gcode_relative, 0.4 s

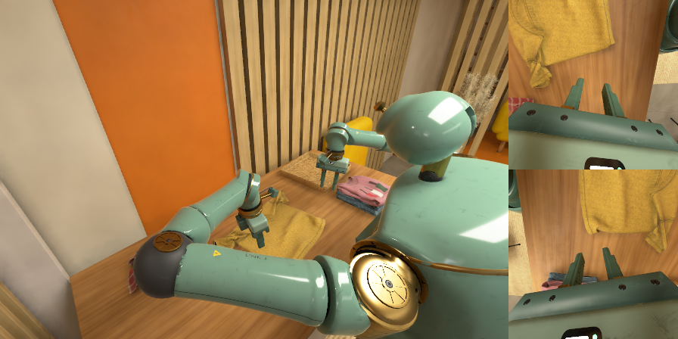R 453 -211 935, 0 13 -99, 94 35 5, 35. L 443 179 934, 0 -13 -99, -95 29 -4, 35. Base. Camera 37 504 1477, 67 -55 -50, -66 -75 -6

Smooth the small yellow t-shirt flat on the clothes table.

T1 G91 G1 X-0.3 Y10.0 Z-34.2 A-1.9 B0.2 C0.9 S34.7
T2 G91 G1 X-22.4 Y-36.2 Z-34.2 A2.2 B0.6 C9.0 S34.7
